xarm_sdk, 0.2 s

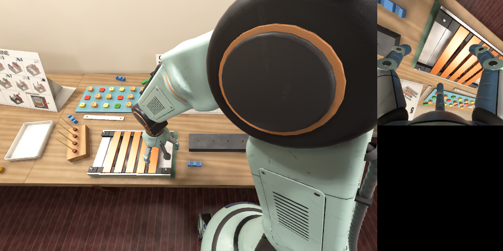R 305 330 120, 5 8 -100, 2 100 8, 124, tips 0 -70 147, 61 35 147, -61 35 147. Base. Head 0 57. Camera 38 210 696, 54 0 -84, 0 -100 0
arm.set_servo_cartesian([305.1, 329.7, 119.8, 175.4, 2.7, 178.7])
arm.set_gripper_position(743)
arm.move_thumb(0.0, -69.8, 147.0)
arm.move_index(60.7, 35.2, 147.3)
arm.move_middle(-60.8, 35.2, 147.3)
base.move(0.0, 0.0, 0.0)
head.move(0.1, 57.4)

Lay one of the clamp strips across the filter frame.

arm.set_servo_cartesian([318.0, 273.6, 142.8, 176.1, 2.3, 178.7])
arm.set_gripper_position(652)
arm.move_thumb(0.0, -64.8, 146.0)
arm.move_index(51.7, 30.2, 146.3)
arm.move_middle(-51.8, 30.2, 146.3)
base.move(0.1, 0.0, 0.0)
